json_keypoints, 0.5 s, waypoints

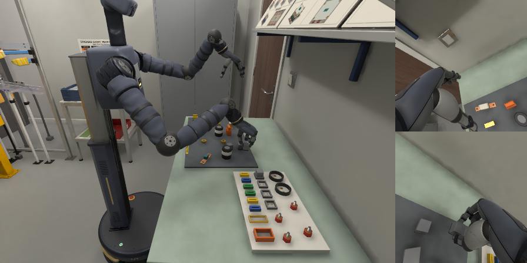R 623 -240 76, 0 0 -100, 96 -26 0, 11, tips 15 28 124, 16 63 125, 7 45 62, -10 41 57, -22 41 51. L 615 69 340, 0 0 -100, -100 0 0, 96, tips 15 12 123, 21 -106 124, 4 -106 125, -13 -107 122, -28 -104 102. Base. Camera 288 -1043 572, 11 88 -45, 99 -12 0
{"right": {"points": [622.4, -239.9, 196.2, 607.5, -235.5, 76.2, 637.6, -243.7, 76.2], "thumb": [15.1, 27.8, 124.0], "index": [16.2, 63.3, 125.3], "middle": [6.8, 44.8, 62.4], "ring": [-9.6, 41.4, 56.6], "little": [-21.6, 41.0, 51.2]}, "left": {"points": [615.4, 69.4, 459.5, 557.3, 69.4, 339.5, 673.3, 69.4, 339.5], "thumb": [15.0, 12.0, 123.1], "index": [21.1, -105.6, 124.2], "middle": [3.9, -106.2, 125.3], "ring": [-12.6, -106.9, 121.5], "little": [-28.2, -104.4, 102.2]}, "base": [0.0, 0.0, 0.000]}

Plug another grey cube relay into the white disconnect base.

{"right": {"points": [621.5, -322.4, 209.2, 611.9, -320.1, 89.2, 631.4, -324.6, 89.2], "thumb": [16.3, 43.2, 119.9], "index": [17.2, 48.3, 120.6], "middle": [6.8, 44.9, 62.4], "ring": [-10.7, 42.2, 55.7], "little": [-21.6, 42.0, 50.3]}, "left": {"points": [615.2, 69.4, 459.6, 557.2, 69.4, 339.6, 673.2, 69.4, 339.6]}, "base": [0.1, 0.0, 0.000]}
